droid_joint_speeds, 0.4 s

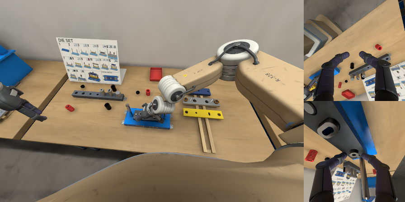R joints 84 8 -112 109 -46 -36 45, 353 14 74, 34 40 -85, -71 70 4, 36, tips 0 -27 145, 0 26 147. L joints 132 59 -123 118 -84 18 8, 327 398 235, 0 0 -100, 71 71 0, 24, tips 0 20 146, 0 -20 147. Torso joints 539. Base. Head -9 56. Camera 88 -8 596, 55 -9 -83, -15 -99 0

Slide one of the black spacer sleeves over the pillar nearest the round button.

[0.38, 0.01, 0.20, 0.30, -0.36, 0.22, 0.47, 0.70, 0.000, 0.012, 0.000, 0.000, 0.000, 0.000, -0.24, -0.28, -0.06, -0.21, 0.50, -0.20, 0.37, 0.63, 0.000, 0.029, 0.000, 0.000, -0.025, 0.000, 0.003, 0.000, 0.000, 0.000, 0.00, 0.00]
